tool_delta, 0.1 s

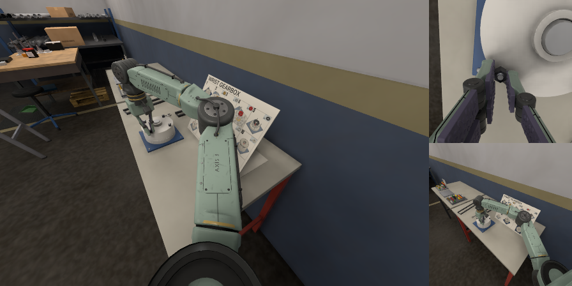R -295 394 528, 0 100 0, 75 0 67, 12. Base. Head -8 42. Camera 490, 0 67 74, 100 0 0

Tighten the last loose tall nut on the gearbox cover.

R501498500500500563488 B500500500
